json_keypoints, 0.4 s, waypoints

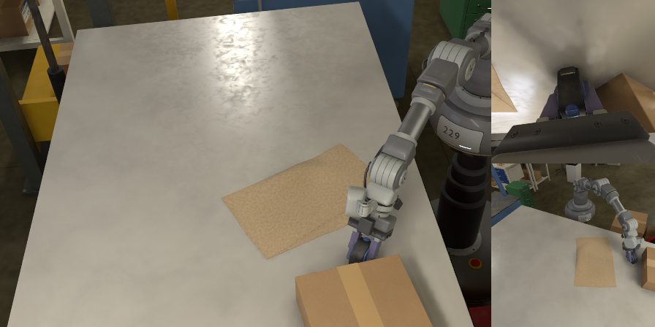R 809 84 21, 50 5 -87, -11 99 -1, 36. Camera 1635 591 1279, -50 -52 -69, -66 74 -8
{"arm": {"points": [748.8, 77.8, 125.3, 811.7, 55.8, 21.6, 805.5, 111.9, 21.3]}}

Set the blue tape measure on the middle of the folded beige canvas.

{"arm": {"points": [741.6, 67.0, 146.8, 804.1, 46.4, 43.1, 799.1, 98.7, 43.0]}}
